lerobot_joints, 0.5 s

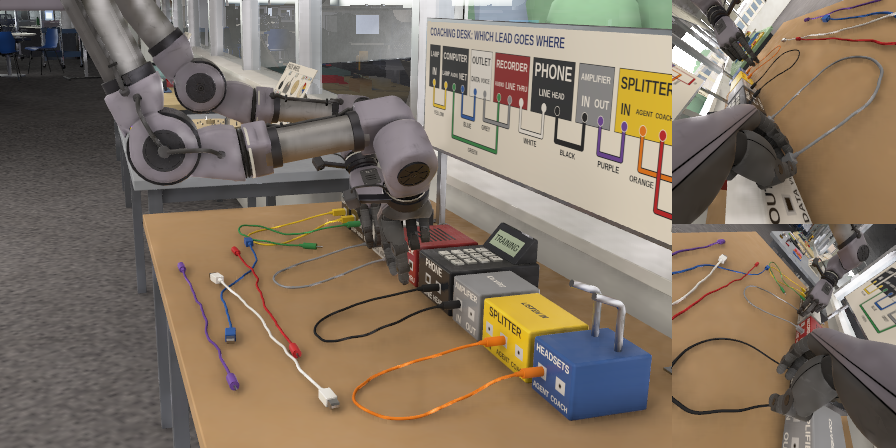R joints 18 1 82 37 -87 -86, 511 -180 896, 16 -1 -99, 9 100 0, 29, tips 15 25 124, 22 69 125, 5 69 125, -11 40 66, -27 38 60. L joints 30 1 54 39 -78 -99, 549 173 845, 15 0 -99, -1 100 0, 10, tips 16 -35 124, 22 -60 125, 5 -60 124, -12 -43 55, -28 -40 51. Torso joints 603. Base. Camera 184 -1346 1291, 18 95 -26, 98 -19 0
{"right_j1.pos": 17.6, "right_j2.pos": 1.2, "right_j3.pos": 82.0, "right_j4.pos": 37.4, "right_j5.pos": -87.5, "right_j6.pos": -85.9, "right_grip.pos": 31, "right_thumb_x.pos": 15.2, "right_thumb_y.pos": 24.7, "right_thumb_z.pos": 124.2, "right_index_x.pos": 22.5, "right_index_y.pos": 69.3, "right_index_z.pos": 125.5, "right_middle_x.pos": 5.0, "right_middle_y.pos": 69.1, "right_middle_z.pos": 125.4, "right_ring_x.pos": -11.3, "right_ring_y.pos": 40.3, "right_ring_z.pos": 66.4, "right_little_x.pos": -27.1, "right_little_y.pos": 37.9, "right_little_z.pos": 59.5, "left_j1.pos": 29.6, "left_j2.pos": 0.6, "left_j3.pos": 54.2, "left_j4.pos": 38.7, "left_j5.pos": -78.1, "left_j6.pos": -99.0, "left_grip.pos": 10, "left_thumb_x.pos": 16.2, "left_thumb_y.pos": -35.0, "left_thumb_z.pos": 124.3, "left_index_x.pos": 21.6, "left_index_y.pos": -59.8, "left_index_z.pos": 125.2, "left_middle_x.pos": 5.0, "left_middle_y.pos": -59.6, "left_middle_z.pos": 124.3, "left_ring_x.pos": -11.8, "left_ring_y.pos": -42.6, "left_ring_z.pos": 55.2, "left_little_x.pos": -27.8, "left_little_y.pos": -40.4, "left_little_z.pos": 50.6, "t1.pos": 603.5, "forward.pos": 0.0, "left.pos": 0.0, "turn_left.pos": 0.0}

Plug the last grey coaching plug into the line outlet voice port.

{"right_j1.pos": 18.1, "right_j2.pos": 1.2, "right_j3.pos": 81.5, "right_j4.pos": 37.4, "right_j5.pos": -87.4, "right_j6.pos": -85.9, "right_grip.pos": 31, "right_thumb_x.pos": 15.3, "right_thumb_y.pos": 24.5, "right_thumb_z.pos": 124.2, "right_index_x.pos": 22.3, "right_index_y.pos": 69.3, "right_index_z.pos": 125.5, "right_middle_x.pos": 5.0, "right_middle_y.pos": 69.2, "right_middle_z.pos": 125.3, "right_ring_x.pos": -11.2, "right_ring_y.pos": 40.3, "right_ring_z.pos": 66.3, "right_little_x.pos": -27.2, "right_little_y.pos": 37.9, "right_little_z.pos": 59.6, "left_j1.pos": 33.5, "left_j2.pos": 0.8, "left_j3.pos": 48.6, "left_j4.pos": 38.9, "left_j5.pos": -77.4, "left_j6.pos": -102.7, "left_grip.pos": 0, "left_thumb_x.pos": 19.8, "left_thumb_y.pos": -67.9, "left_thumb_z.pos": 108.3, "left_index_x.pos": 20.6, "left_index_y.pos": -42.9, "left_index_z.pos": 118.2, "left_middle_x.pos": 5.0, "left_middle_y.pos": -44.9, "left_middle_z.pos": 116.9, "left_ring_x.pos": -11.5, "left_ring_y.pos": -41.8, "left_ring_z.pos": 55.7, "left_little_x.pos": -27.4, "left_little_y.pos": -39.7, "left_little_z.pos": 51.1, "t1.pos": 603.3, "forward.pos": 0.1, "left.pos": 0.0, "turn_left.pos": 0.0}
